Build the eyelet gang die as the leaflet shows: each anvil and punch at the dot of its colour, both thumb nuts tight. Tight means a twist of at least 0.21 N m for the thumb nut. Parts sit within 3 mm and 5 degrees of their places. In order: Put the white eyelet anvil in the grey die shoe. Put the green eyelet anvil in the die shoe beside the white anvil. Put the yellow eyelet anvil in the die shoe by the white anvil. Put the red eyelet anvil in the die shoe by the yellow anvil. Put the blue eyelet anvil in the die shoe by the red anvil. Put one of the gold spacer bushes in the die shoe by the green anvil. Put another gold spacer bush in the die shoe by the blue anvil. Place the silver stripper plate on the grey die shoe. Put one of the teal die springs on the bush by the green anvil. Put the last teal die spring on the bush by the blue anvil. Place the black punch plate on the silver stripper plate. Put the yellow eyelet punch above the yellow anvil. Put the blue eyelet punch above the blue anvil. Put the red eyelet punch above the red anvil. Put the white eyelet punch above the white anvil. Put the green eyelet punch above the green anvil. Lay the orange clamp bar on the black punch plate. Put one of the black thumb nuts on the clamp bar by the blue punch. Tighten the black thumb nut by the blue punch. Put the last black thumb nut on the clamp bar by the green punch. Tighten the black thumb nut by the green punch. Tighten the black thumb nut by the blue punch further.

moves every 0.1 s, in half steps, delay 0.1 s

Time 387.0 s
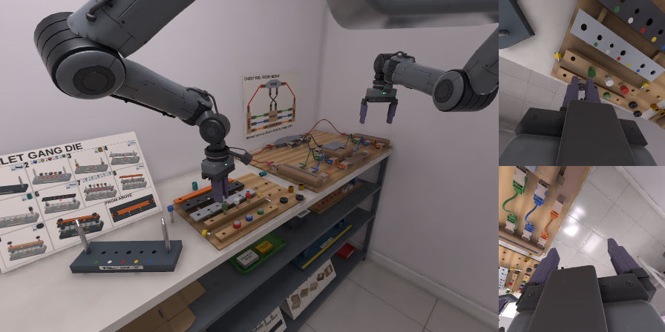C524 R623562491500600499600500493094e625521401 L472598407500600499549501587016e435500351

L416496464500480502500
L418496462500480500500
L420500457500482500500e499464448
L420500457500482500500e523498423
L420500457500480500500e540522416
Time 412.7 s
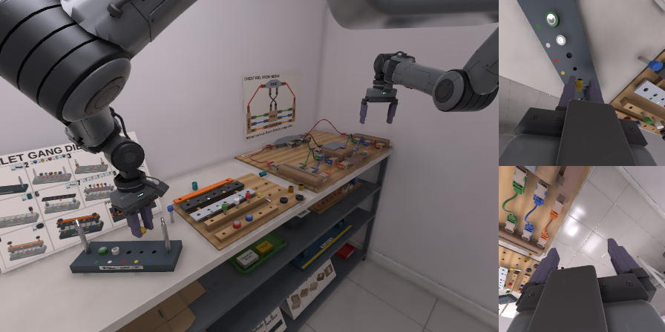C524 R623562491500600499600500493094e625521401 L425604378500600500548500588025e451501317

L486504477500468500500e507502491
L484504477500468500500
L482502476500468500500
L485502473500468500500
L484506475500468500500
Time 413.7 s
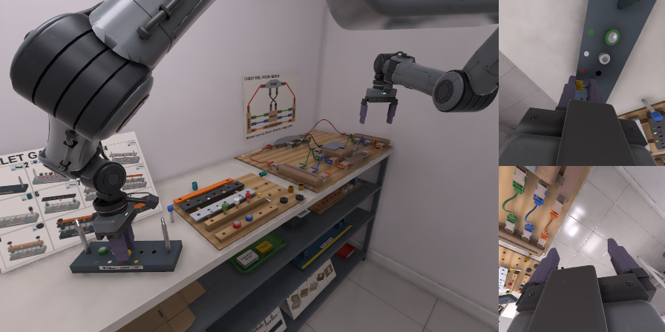C524 R624562491500600499600500493094e625522401 L419613367501600499500501600025e457506316

L500516500
hold
hold
hold
L498502498
L498504498
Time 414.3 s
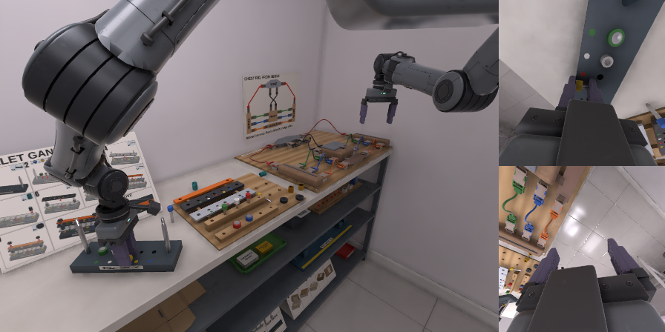C524 R623562491500600499600500493094e625522401 L418616367500600499500501600025e458507317

hold
L500502500
L500502500
hold
hold
L500500500500500500514
L500500500500500500511
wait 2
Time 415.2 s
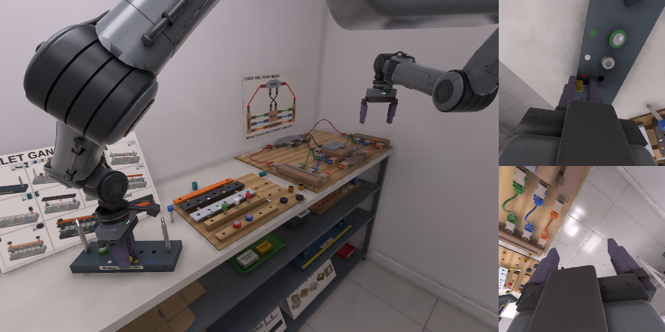C524 R623562491500600499600500493094e625522401 L418617367500600499500501600025e458508318

hold
hold
hold
hold
L500482500
L498464500
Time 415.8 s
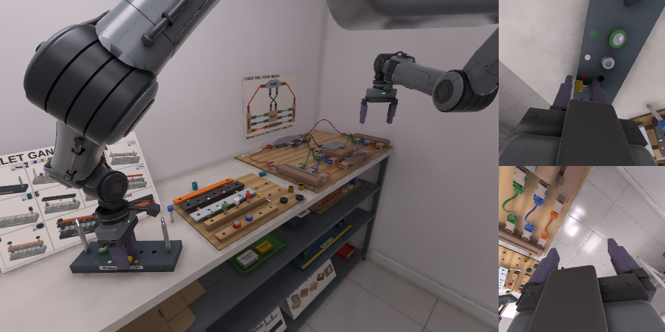C524 R624562491500600499600500493094e625522401 L418615367500600500500500600036e458507317

L498460498502510504500
L498468496507520507500
L499484494509526509500
L498496496509528511500
L500500496509528511500
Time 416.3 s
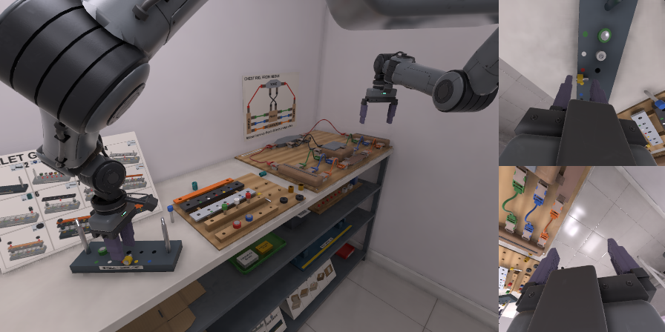C524 R623562491500600499600500493094e625522401 L418609366494600506518496598036e459501309

L499500494509526509500
L499498492509526509500e518488478
L499498494509528511500e530500477
L499500494509528511500e538508480
L499500494509528511500e538510482
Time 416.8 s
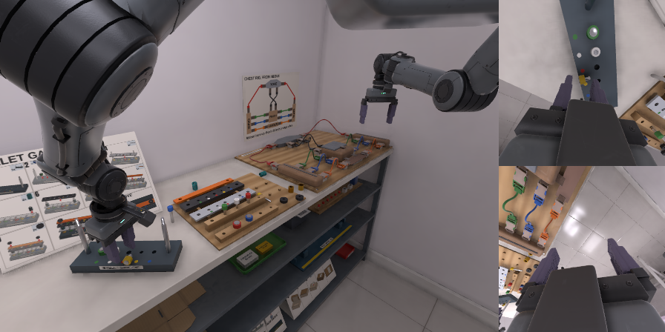C524 R623562491500600499600500493094e625522401 L417609365487598516544491589036e466500303

L498500496509528511500e535508485
L500500496509526509500e533510489
L500498496509526509500e533510491
L500500496509528511500e531508491
L499500494509528511500
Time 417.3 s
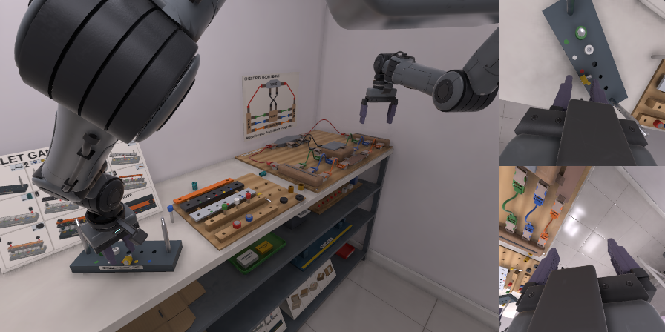C524 R623562491500600499600500493094e625522401 L417608364484595527564489576036e473502300

L501498494509528511500e519500492
L501498494509526511500e524506496
L504500496509526509500
L500500496509528509500e510504497
L497498494509528511500e516510500
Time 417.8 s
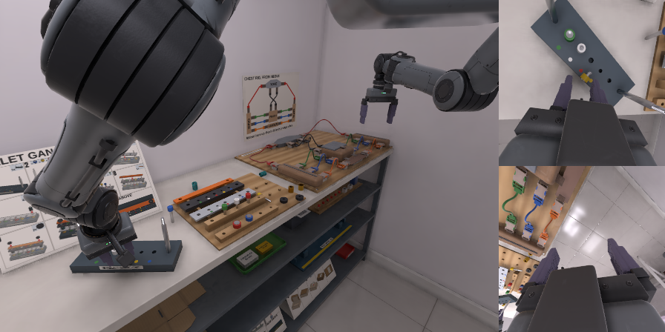C524 R624562491500600499600500493094e625521401 L417608362483590540583491555036e478502298

L502498496509526509500e516510502
L501498494509526509500e510508503
L502498496509528511500
L502500496509528511500
L502502496509526509500
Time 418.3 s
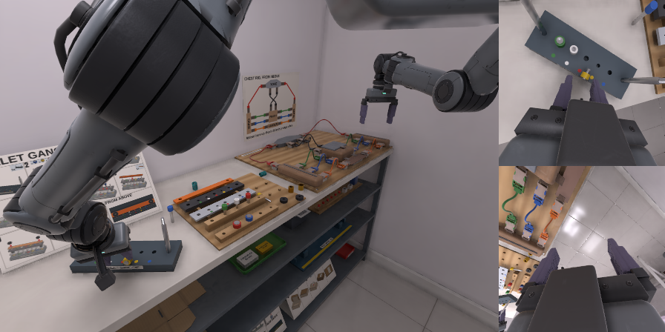C524 R624562491500600499600500493094e625522401 L418608361486585551595496531036e481504299

L502504496511526507500
L502516498515526507500
L500524502518522504500
L500524504518518502500
L500518502514514501500
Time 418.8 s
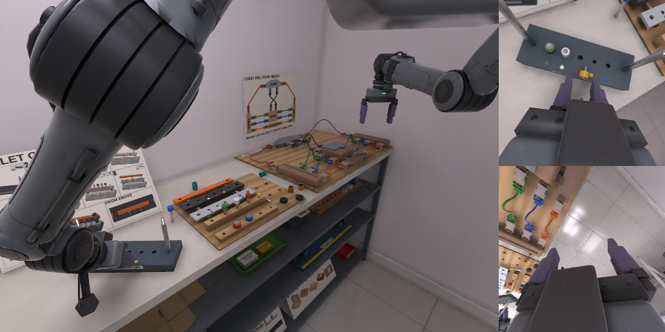C524 R623562491500600499600500493094e625522401 L418612361495576565600500508036e474503302

L500514502510510501500
L500510502508508501500
hold
hold
hold
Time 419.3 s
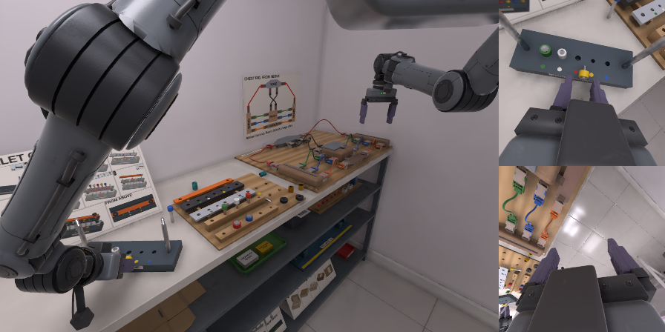C524 R623562491500600499600500493094e625522401 L418614361499571571600501500036e467505307

L503504506
L503510512
L504512516
L501512514
L499510508
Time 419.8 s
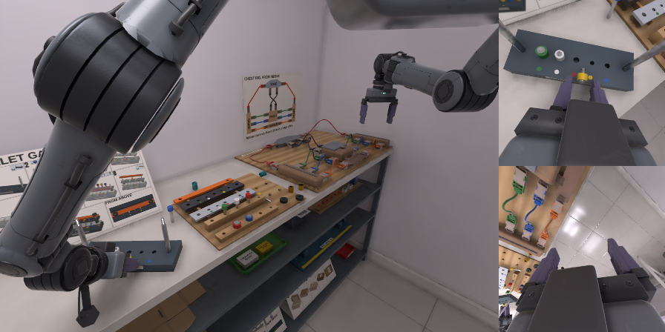C524 R623562491500600499600500493094e625522401 L418616364499571571600500501036e467507308

L498506504
L500504502
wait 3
L500500500500500500464
hold
hold
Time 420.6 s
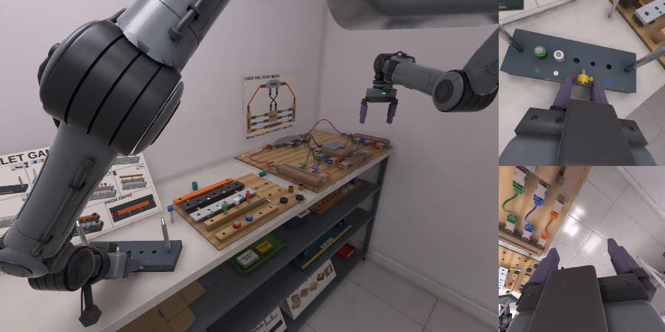C524 R623562491500600499600500493094e625522401 L418618365499571571600500501036e467508310

hold
hold
hold
hold
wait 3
L502486500494500499500
